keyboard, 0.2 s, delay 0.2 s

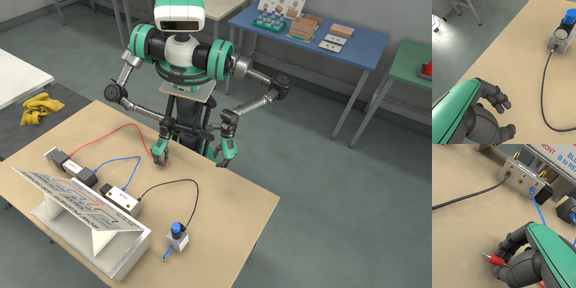R -226 1168 911, 10 99 -8, -60 0 -80, 12, tips 15 32 125, 24 59 126, 6 58 125, -10 40 66, -22 39 60. L 48 978 781, -40 90 16, -46 -35 82, 25, tips 15 -27 125, 24 -67 126, 6 -67 126, -10 -40 66, -21 -40 59. Base. Camera 1184, 3 74 67, 100 -4 0

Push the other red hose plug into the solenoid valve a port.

R> r1 x12 thumb 2 11 -5 index -2 -5 -3 middle 0 -6 -3 ring 0 0 -2 little 0 0 -1 L> x1
